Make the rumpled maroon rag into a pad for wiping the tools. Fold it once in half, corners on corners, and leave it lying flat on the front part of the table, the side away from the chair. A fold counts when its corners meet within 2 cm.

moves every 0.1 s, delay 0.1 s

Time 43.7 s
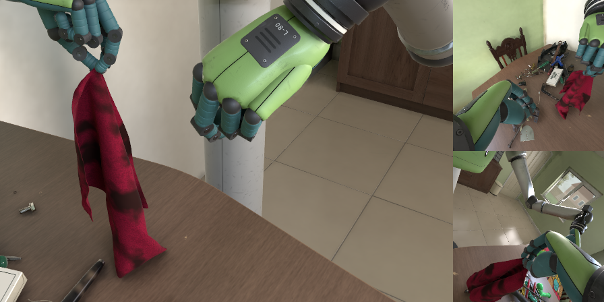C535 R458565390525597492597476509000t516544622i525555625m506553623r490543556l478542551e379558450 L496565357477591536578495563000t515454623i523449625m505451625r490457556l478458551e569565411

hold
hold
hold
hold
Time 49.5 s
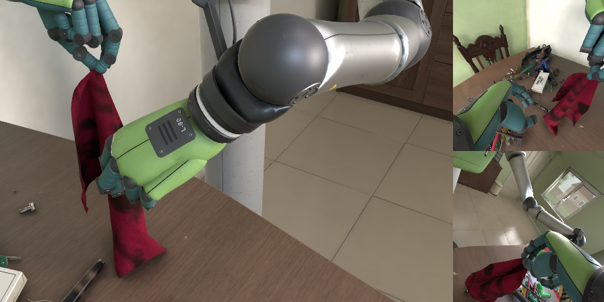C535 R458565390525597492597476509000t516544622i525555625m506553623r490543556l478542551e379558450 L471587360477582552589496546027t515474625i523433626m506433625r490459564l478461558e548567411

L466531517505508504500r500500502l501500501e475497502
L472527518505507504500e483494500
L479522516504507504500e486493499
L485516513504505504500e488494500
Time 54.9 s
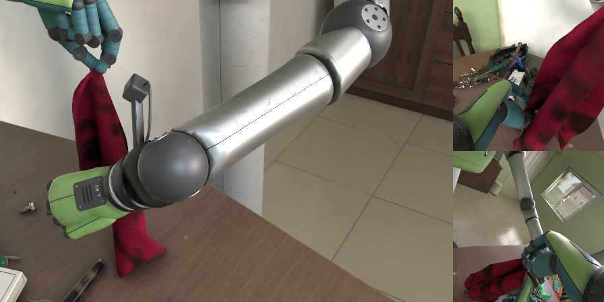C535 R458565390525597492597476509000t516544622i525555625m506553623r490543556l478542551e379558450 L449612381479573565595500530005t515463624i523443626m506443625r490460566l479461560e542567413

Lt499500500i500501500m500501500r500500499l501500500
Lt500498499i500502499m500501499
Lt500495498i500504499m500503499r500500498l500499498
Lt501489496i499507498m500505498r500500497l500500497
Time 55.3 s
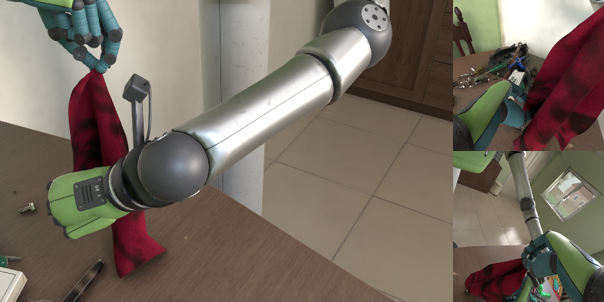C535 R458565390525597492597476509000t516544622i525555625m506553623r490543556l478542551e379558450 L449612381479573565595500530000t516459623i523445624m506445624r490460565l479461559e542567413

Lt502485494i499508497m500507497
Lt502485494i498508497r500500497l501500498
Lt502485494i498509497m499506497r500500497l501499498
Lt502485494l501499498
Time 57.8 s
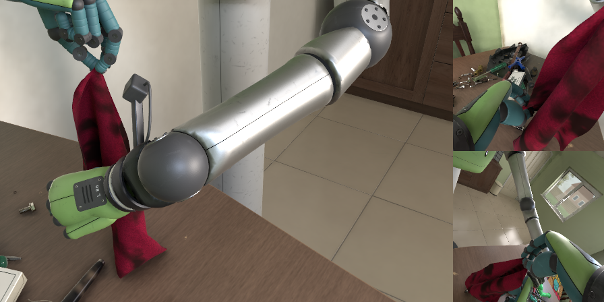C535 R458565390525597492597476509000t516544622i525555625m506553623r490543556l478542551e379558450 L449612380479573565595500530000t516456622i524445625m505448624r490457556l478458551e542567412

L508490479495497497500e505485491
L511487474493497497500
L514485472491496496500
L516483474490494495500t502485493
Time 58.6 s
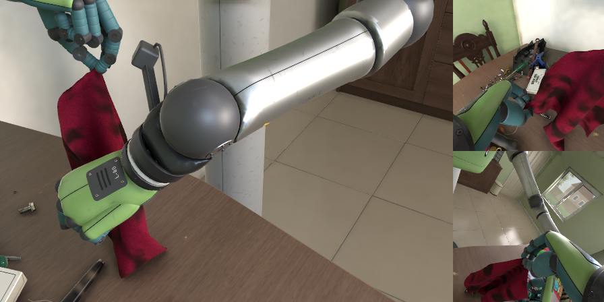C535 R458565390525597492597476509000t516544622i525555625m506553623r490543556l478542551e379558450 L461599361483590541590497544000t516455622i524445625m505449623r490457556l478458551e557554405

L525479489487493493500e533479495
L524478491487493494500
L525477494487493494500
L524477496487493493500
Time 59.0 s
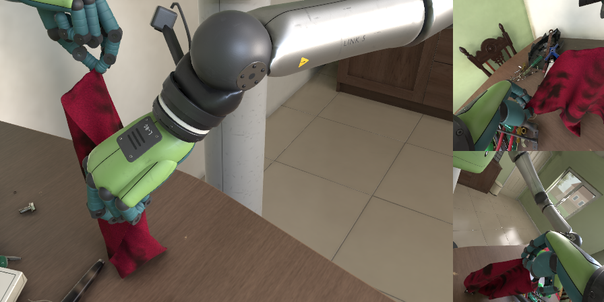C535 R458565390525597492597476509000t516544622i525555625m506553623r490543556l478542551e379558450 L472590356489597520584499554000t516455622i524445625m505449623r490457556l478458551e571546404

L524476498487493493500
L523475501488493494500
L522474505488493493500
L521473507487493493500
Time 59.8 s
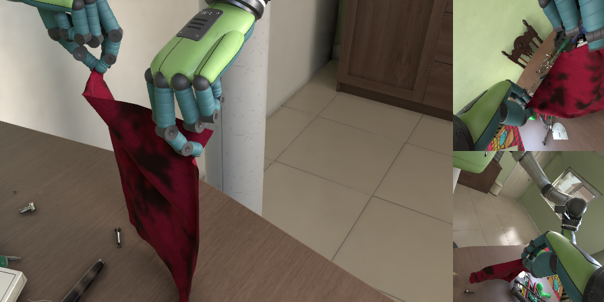C535 R458565390525597492597476509000t516544622i525555625m506553623r490543556l478542551e379558450 L490570358509598480571508569000t516455622i524445625m505449623r490457556l478458551e586530405

L506490505490494494500
L504493503492496496500
L502496502495498497500
hold
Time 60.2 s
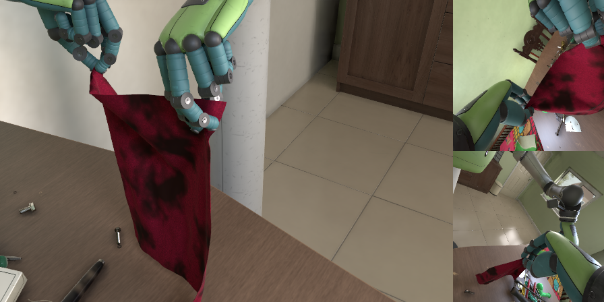C535 R458565390525597492597476509000t516544622i525555625m506553623r490543556l478542551e379558450 L493565359518593468567513573000t516455622i524445625m505449623r490457556l478458551e586528405

L500500500
hold
hold
hold
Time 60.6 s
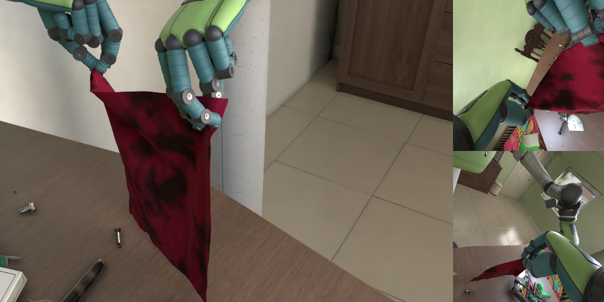C535 R458565390525597492597476509000t516544622i525555625m506553623r490543556l478542551e379558450 L494565359519593467567513574000t516455622i524445625m505449623r490457556l478458551e586528405

hold
hold
hold
hold
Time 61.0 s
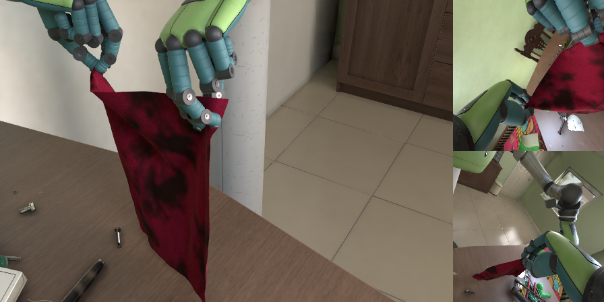C535 R458565390525597492597476509000t516544622i525555625m506553623r490543556l478542551e379558450 L494565359519593467567513574000t516455622i524445625m505449623r490457556l478458551e586528405

hold
hold
hold
hold
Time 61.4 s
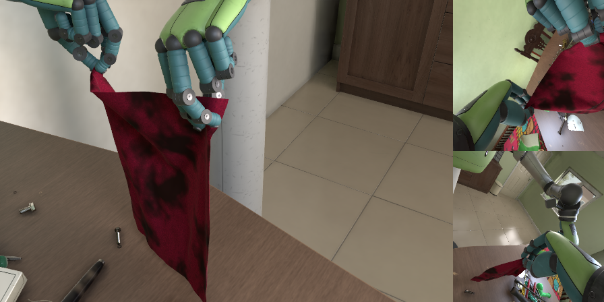C535 R458565390525597492597476509000t516544622i525555625m506553623r490543556l478542551e379558450 L494565359519593467567513574000t516455622i524445625m505449623r490457556l478458551e586528405

hold
hold
hold
R501501501 L501501500
R505506504501500500500 L505506504501499501500
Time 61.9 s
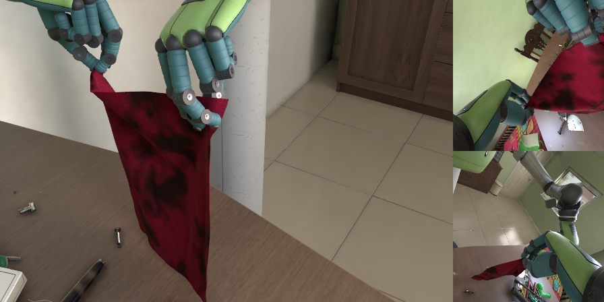C535 R458565390525597492597476509000t516544622i525555625m506553623r490543556l478542551e379558450 L494565359519593467567513574000t516455622i524445625m505449623r490457556l478458551e586528405

R510512509502500500500 L511512508502499502500
R516519515503500500500 L518520513503499502500
R520525520503500499500 L523525518504499503500
R522528522503500499500 L524527521505499503500e527512514
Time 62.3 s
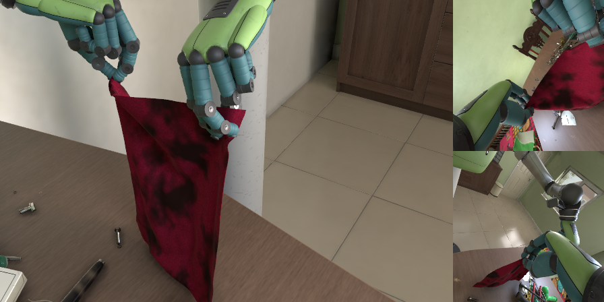C535 R464573396525597496597475508000t516544622i525555625m506553623r490543556l478542551e380562453 L501573365516595471565512575000t516455622i524445625m505449623r490457556l478458551e594533409

R522527523503500500500 L523527522505498503500
R522526524e501510508 L522526523504498502500
R523524525501499500500 L523525525503499502500
R523524526501499499500 L524524526503499502500
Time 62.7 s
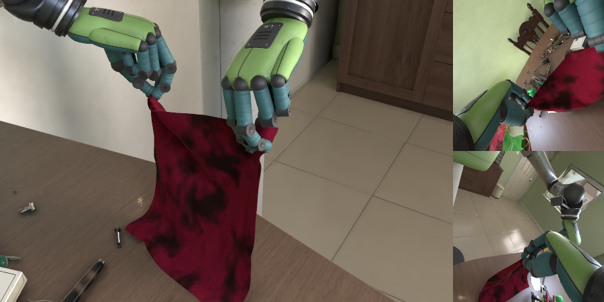C535 R474585406525597499597475508000t516544622i525555625m506553623r490543556l478542551e380567457 L510585375513597477563510577000t516455622i524445625m505449623r490457556l478458551e605538416

R522524526 L523524526503499501500
R521525526501500500500 L521525526502500501500
R520526525501499500500 L520526524502500501500
R519528522 L519529522502499501500e518509520
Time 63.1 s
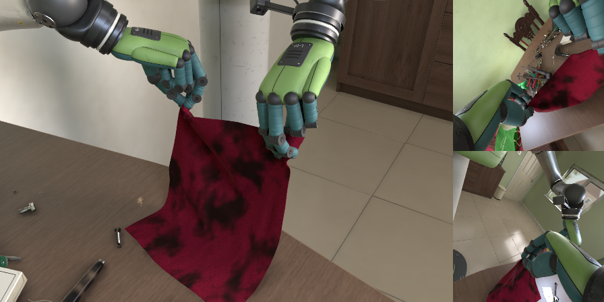C535 R483596417526597500596474508000t516544622i525555625m506553623r490543556l478542551e382574461 L520595386511597480562509578000t516455622i524445625m505449623r490457556l478458551e615543425

R516532519500499500500 L516532519e514510518
R506534507500498502500 L506534508501500501500e504514509
R496535496500496505500 L496536496e493517500
R488530484499494508500 L487531484
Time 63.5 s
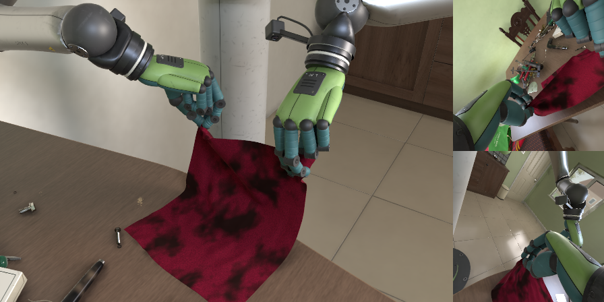C535 R486610421522597501597478512000t516544622i525555625m506553623r490543556l478542551e385579463 L523610390510598482561508579000t516455622i524445625m505449623r490457556l478458551e617549429

R483524478499494510500 L481524479
R483518478499495510500 L481518478
R485513482498496508500 L483514481
R489509486498497506500 L488509486
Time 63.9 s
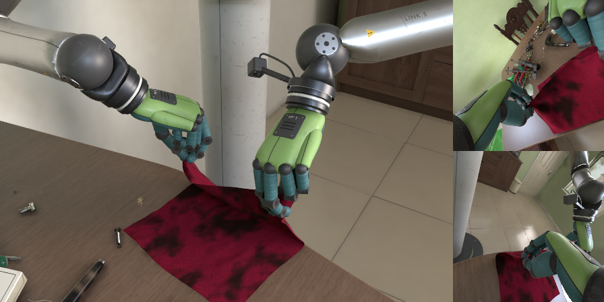C535 R479619412509600501598491519000t516544622i525555625m506553623r490543556l478542551e388577458 L515619381510598482561508578000t516455622i524445625m505449623r490457556l478458551e608555423

R492506490499498504500 L492506491
R496503494 L496503495
hold
hold
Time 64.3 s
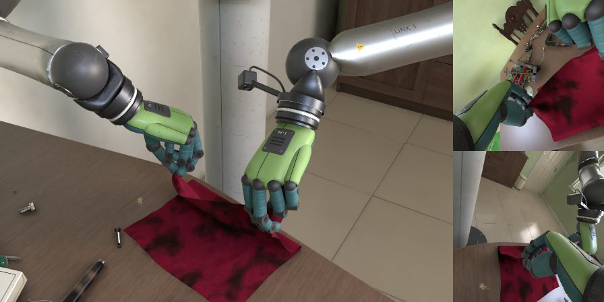C535 R477620409506600500598495521000t516544622i525555625m506553623r490543556l478542551e388577456 L513620379510598482561508578000t516455622i524445625m505449623r490457556l478458551e605556422

hold
hold
hold
hold
R495506497500500501500 L494505495501501498500
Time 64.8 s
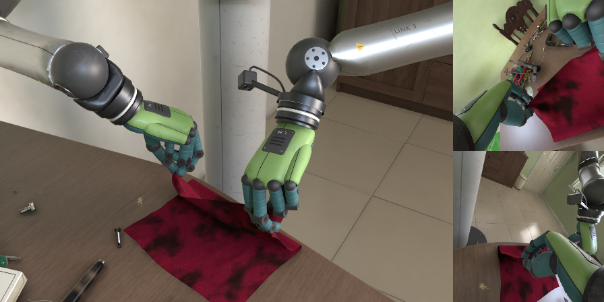C535 R477620410506600500598495521000t516544622i525555625m506553623r490543556l478542551e388577456 L513620379510598482561508578000t516455622i524445625m505449623r490457556l478458551e606556422

R490511494 L489511491502502497500
R487514493500501501500 L486513489502502497500
R487513493500501501500 L487513490503502497500e481501488
R488513493500501501500 L487513490503503497500e481500489
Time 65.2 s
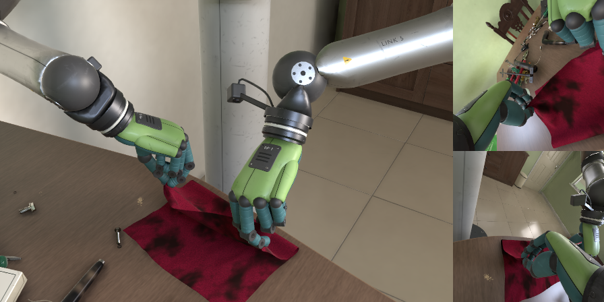C535 R472626407504600500598496520000t516544622i525555625m506553623r490543556l478542551e388577457 L508625375514598485564502577000t516455622i524445625m505449623r490457556l478458551e598557418

R488513492500501501500 L487514490503503498500e481501490
R488513493500501502500 L487513490502502498500
R488513493 L487512490502502497500
R488514493 L486513490502503497500
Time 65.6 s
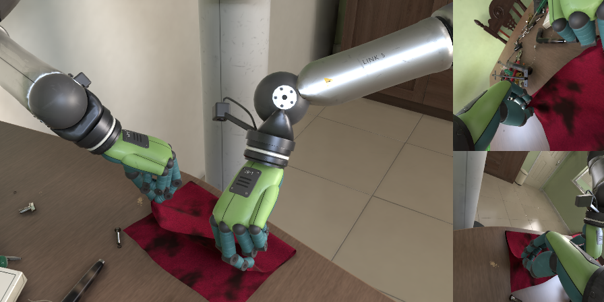C535 R466631404502600500598498519000t516544622i525555625m506553623r490543556l478542551e387577458 L502631370517598489567497574000t516455622i524445625m505449623r490457556l478458551e590558414

R488513493500501501500 L487513490503502498500
R490511494 L489511492502502498500
R492509495499501501500 L491509493501502498500
R494507496 L493507495501501498500
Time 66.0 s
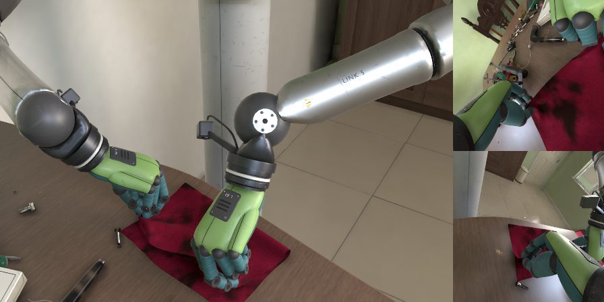C535 R462636401501600500598499518000t516544622i525555625m506553623r490543556l478542551e388578458 L498636366521597491569492572000t516455622i524445625m505449623r490457556l478458551e582559411

R495505497500500501500 L495505497501501499500
hold
hold
L500500500
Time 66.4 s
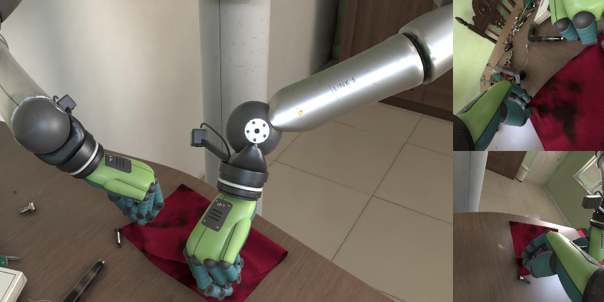C535 R461638400500600500598500518000t516544622i525555625m506553623r490543556l478542551e388578458 L496638366521597492570491571000t516455622i524445625m505449623r490457556l478458551e580559411

hold
Ri497490496 Lt502486494
Rt501508496i498494497m500497498r500499502l500499501 Lt501492497i498507498m500502499r500501502l500501501
Rt500497500i499501499m500503501r500496504l501499503 Lt500504500i499500499m501495500r500501503l501502506
Rt499489502i499506500m501508502r500498508l501497506 Lt499512502i500495500m501490502r500503508l501502505
Rt499488502i499507500m501509502r500499507l501498507 Lt499513503i500494500m501490502r500502505l500501504
Rt499490502i500506501r500500505 Lt499511502i500494500r500501503
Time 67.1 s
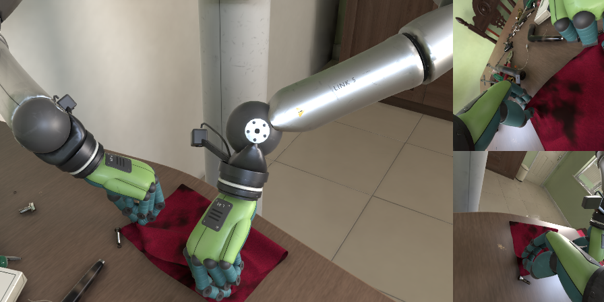C535 R461638400500600500598500518004t515538623i523558625m506558625r490540562l479540555e388578458 L496638366521597492570491571004t515461623i523443625m506442624r490459561l479461556e580559411

Rt500496501m500502500 Lt500504501i500497500r500500502l500500502
Ri501500500r500500501l500500501 Li500499500
Rt500497500i500502500m500502500r500500501l500500501 Lt500502500i500498501m500498500r500500502
R500499500t500495500i500505500m500506500 Lt500506500i500493500m500494500r500500502l500500502
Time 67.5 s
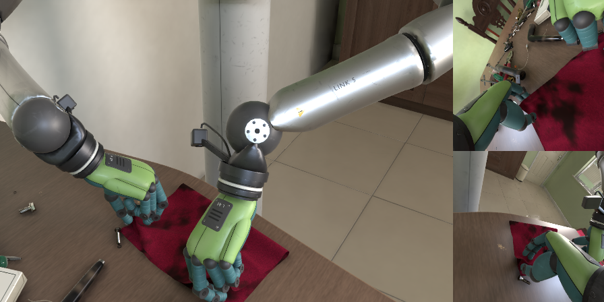C535 R461638400500600500598500518015t515532624i524562625m506562625r490540565l479539559e388578458 L496638366521597492570491571015t515468625i523438625m506438626r490460564l478461558e580559411

R500498500t500498500i500503500m500502500 Lt500502500i500498500m500498500r500500502
R500497499t500494500i500506500m500506500 Lt500506500i500494500m500494500
R500495499t500498500i500502500m500502500 L500499500t500502500i500499500m500498500l501500501
R500491500t500492500i500507500m500508500 L498491499t500507500i500493500m500493500
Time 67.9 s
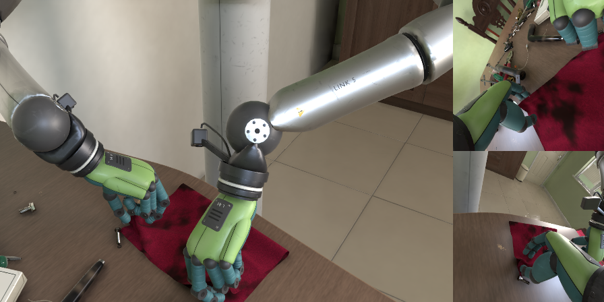C535 R461637400500600500598500518025t515527624i524567625m507567625r490540566l479539560e387578458 L496638366521597492570491571025t515473625i523433626m507433625r490460566l478461559e580559411

R500486501t500498500i500502500m500502500 L497481497t500511500i500489500m500489500
R499478501t500493500i500506500m500506500 L498470493t500516500i500484500m500485500e502482493
R498472501t500490500i500510500m500509500 L501463488m500488500e504477492
R494470503t500487500i500513500m500513500 L508463482e508477494
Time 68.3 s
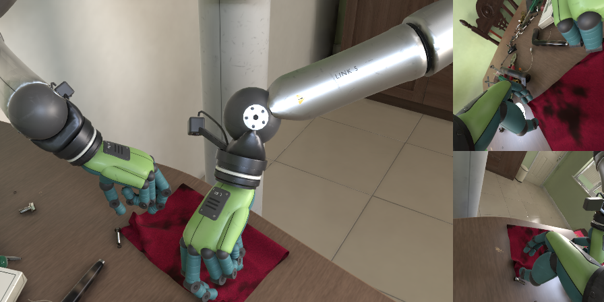C535 R460629400500600500598500518036t515521624i524572625m507573625r490540566l479539560e385575458 L496628364521597492570491571051t515486625i524420626m507420626r490460566l479461560e581553408

R490472507 L517469477e511479497
R486473509 L522473473
R484476510 L523477472
R485481510 L521480475
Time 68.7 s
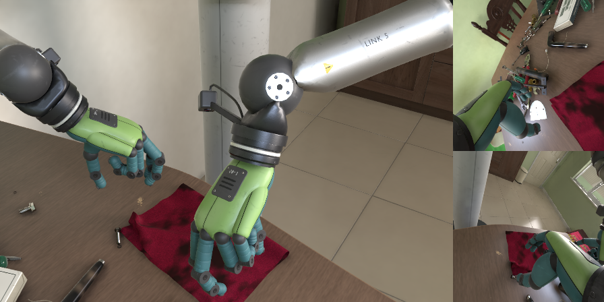C535 R456617403500600500598500518059t514510624i524584625m507584625r490540566l479539560e379569461 L503615353521597492570491571060t515490625i524416625m507416626r490460566l479461560e586545408

R488485508 L517484480
R490489506 L513488484
R493492505 L509492489
R496496503 L506495494
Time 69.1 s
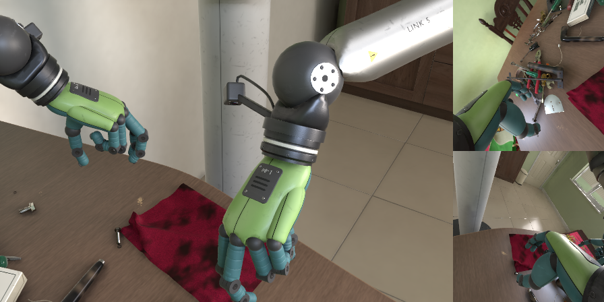C535 R451611407500600500598500518059t515510624i524584625m507584625r490540566l479539560e375566464 L510608345521597492570491571060t515490625i524416625m507416626r490460566l479461560e589541408

hold
hold
hold
hold
R501503499500505498500t500504500i500497500m500497500
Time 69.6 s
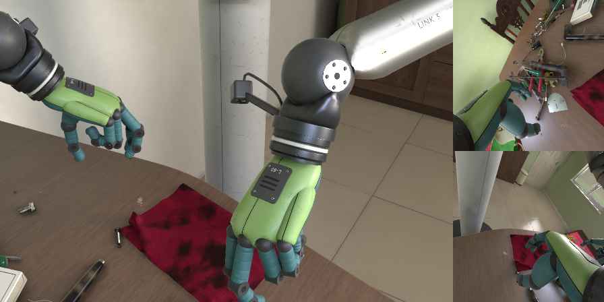C535 R450610407500600500598500518059t515510624i524584625m507584625r490540566l479539560e375565464 L511607344521597492570491571060t515490625i524416625m507416626r490460566l479461560e589541408

R502507498499510496500t500506500i500495500m500495500e495499511
R504512498498514494500i500495500
R505515498498516493500t500505500i500495500m500495500
R505516498498518493500t500504500i500495500m500495500
